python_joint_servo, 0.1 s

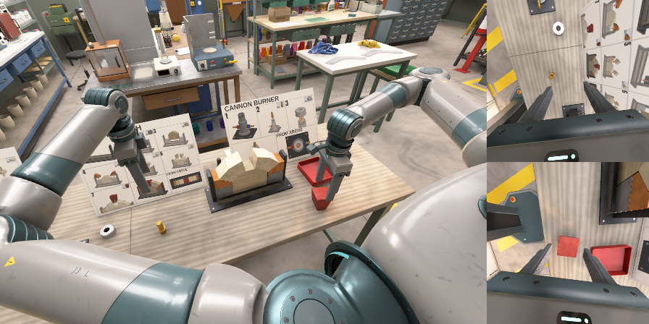R joints 89 36 -95 137 -95 87 27, 410 -129 97, 0 0 -100, 96 -28 0, 80. L joints 90 58 -79 94 91 -101 -58, 616 417 198, 1 0 -100, 100 -8 1, 80. Torso joints 730. Base. Camera 51 313 693, 68 -28 -68, -41 -91 -4
right.servo_j([1.560, 0.632, -1.658, 2.386, -1.650, 1.512, 0.473])
right.gripper.move(0.080)
left.servo_j([1.578, 1.013, -1.380, 1.643, 1.586, -1.757, -1.016])
left.gripper.move(0.080)
torso.move(0.730)
base.move(0.000, 0.000, 0.000)

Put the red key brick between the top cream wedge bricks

right.servo_j([1.546, 0.633, -1.667, 2.382, -1.671, 1.508, 0.470])
